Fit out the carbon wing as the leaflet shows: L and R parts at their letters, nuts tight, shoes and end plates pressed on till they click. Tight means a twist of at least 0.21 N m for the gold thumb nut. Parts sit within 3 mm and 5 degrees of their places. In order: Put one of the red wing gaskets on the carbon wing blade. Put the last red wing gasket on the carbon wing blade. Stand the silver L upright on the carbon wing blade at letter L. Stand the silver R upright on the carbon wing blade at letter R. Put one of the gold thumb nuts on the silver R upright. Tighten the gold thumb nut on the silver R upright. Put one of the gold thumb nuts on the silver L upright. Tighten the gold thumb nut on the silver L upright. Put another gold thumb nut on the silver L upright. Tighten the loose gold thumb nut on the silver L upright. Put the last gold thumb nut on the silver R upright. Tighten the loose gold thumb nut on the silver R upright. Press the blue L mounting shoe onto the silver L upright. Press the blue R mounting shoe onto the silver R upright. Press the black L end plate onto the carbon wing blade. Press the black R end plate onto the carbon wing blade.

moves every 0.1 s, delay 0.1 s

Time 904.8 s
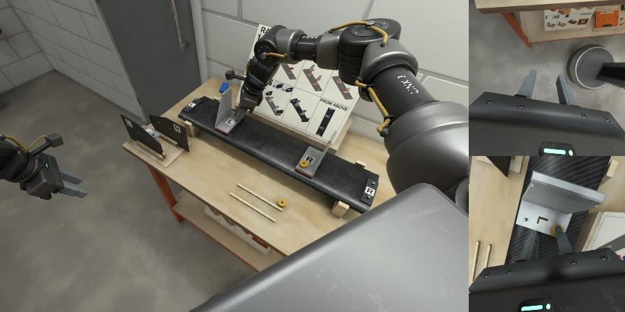C552 R501641405465594505508498600033e566556359 L394636328527594520560500420040e360542260 E474552

R489506495
R489506503
R492505511
R497506516
R505506517
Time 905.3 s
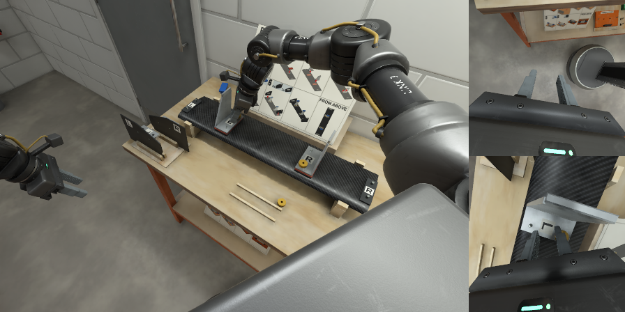C552 R498642407466594503508500600031e559557360 L394636328527594520560500420040e360542261 E474552

R511506513
R514506504
R514506495
R510506487
R505506482
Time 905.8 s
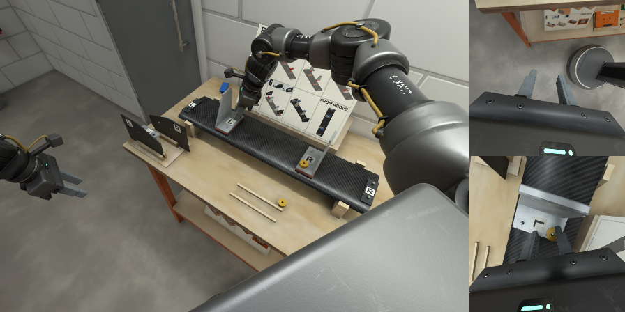C552 R502642408465594504508499600033e563556359 L394636328527594520560500420040e360542260 E474552

R497506482
R492506486
R489506494
R489506503
R492505511
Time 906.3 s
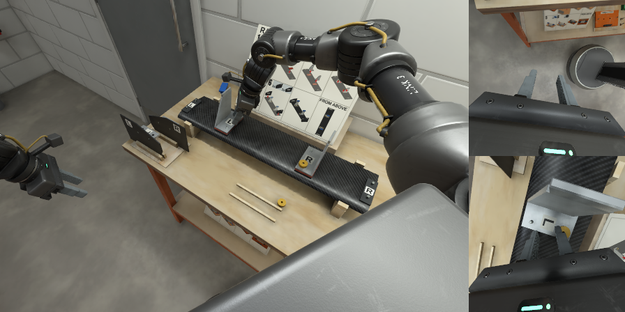C552 R498642405466594504508499600031e563557359 L394635328527594520560500420040e359542260 E474552

R497506516
R505506517
R510506514
R510506508
hold
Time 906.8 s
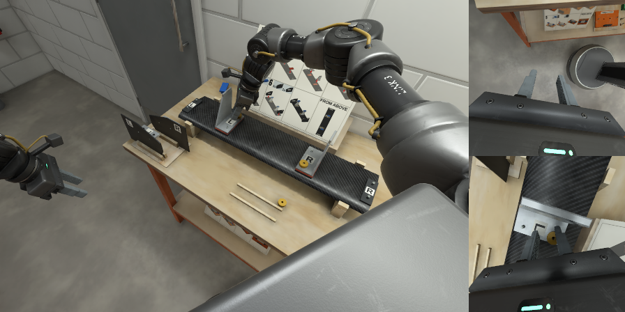C552 R500642410465594503508500600031e558557360 L394636328527594520560500420040e360542260 E474552

hold
hold
R507505497
R510505493
R509505487
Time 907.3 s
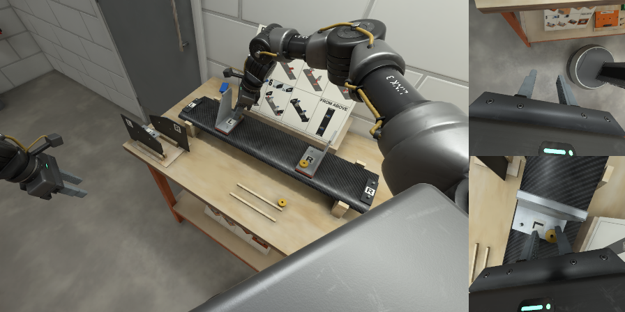C552 R501642409465594504508499600033e562557359 L394636328527594520560500420040e360542260 E474552

R505505482
R498505482
R492505486
R488505494
R488505503
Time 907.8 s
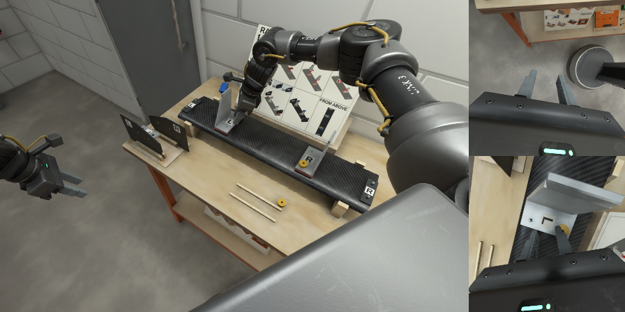C552 R500642404466594504508499600032e564557359 L394636328527594520560500420040e359542260 E474552

R492505511
R498505516
R505505517
R511505513
R514505504
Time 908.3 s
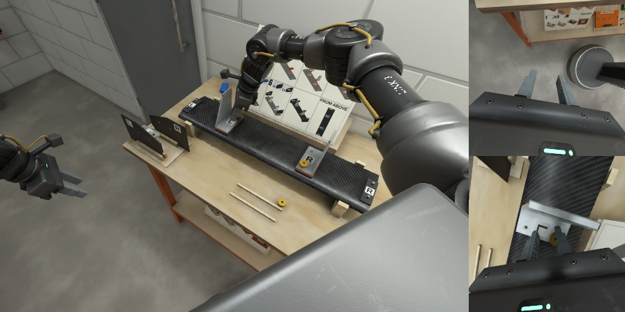C552 R499642409466594503508500600032e558557360 L394636328527594520560500420040e360542260 E474552

R514505496
R510505487
R505505482
R497505482
R492505487
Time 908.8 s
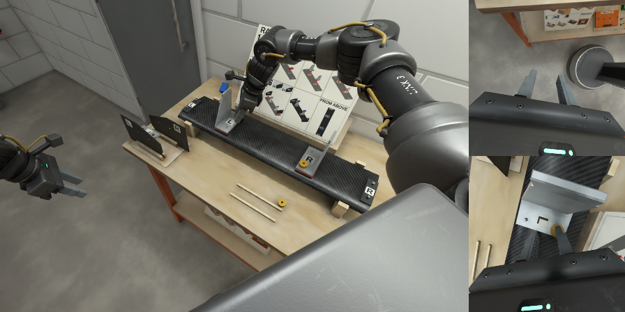C552 R502642405465594504508499600033e565557359 L394636328527594520560500420040e359542260 E474552

R488505495
R487505503
R490505511
R495505516
R503505516
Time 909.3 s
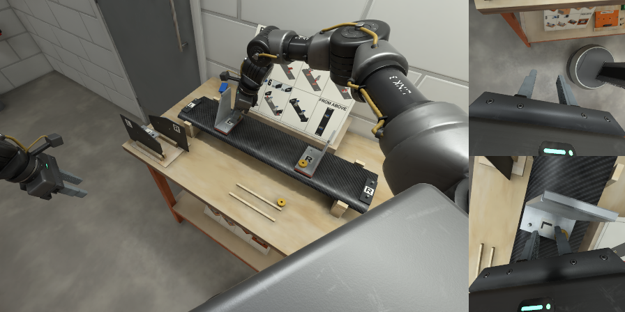C552 R498642407466594503508500600031e559557360 L394635328527594520560500420040e360542260 E474552

R509505512
R513505505
R514505498
R511505495
R508505497 L502500501
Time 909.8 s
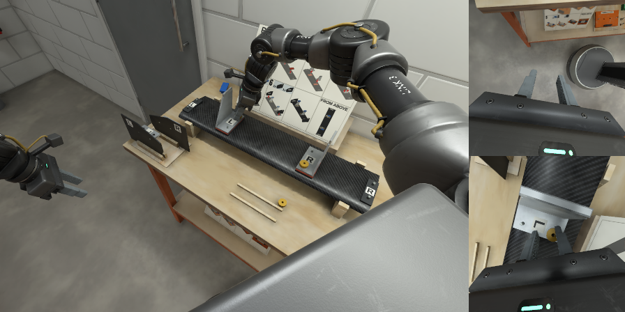C552 R502642408465594504508499600032e562557359 L394636328527594520560500420040e360542260 E474552

R506505498 L501500501
hold
hold
R502502499499501499510
R502498500 L500500500
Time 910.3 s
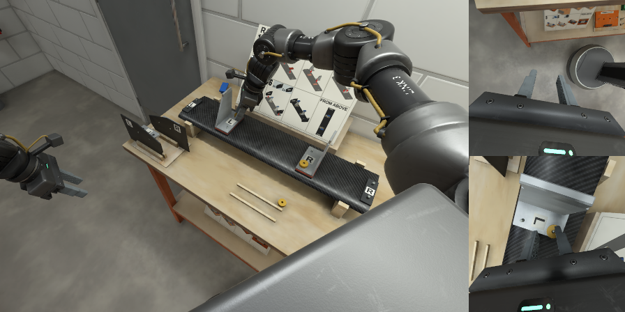C552 R502642408465594504508499600032e563557359 L394636328527594520560500420040e360542260 E474552

R501498506499499499500
R498498513499497500500 L500500500
R497502511500497500500
R498506505
R500509500
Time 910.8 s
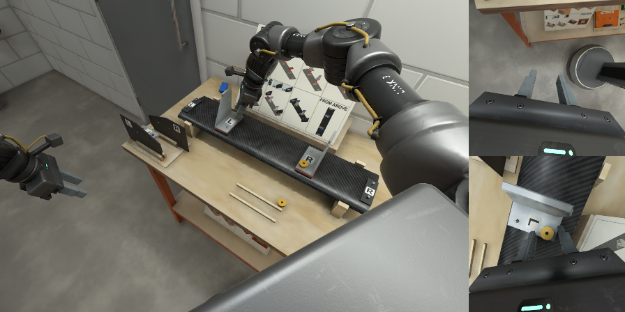C552 R502643411466594502505500600042e557557359 L394636328527594520560500420040e360542259 E474552

R501508500
R501505500
hold
hold
R500500499500500500460
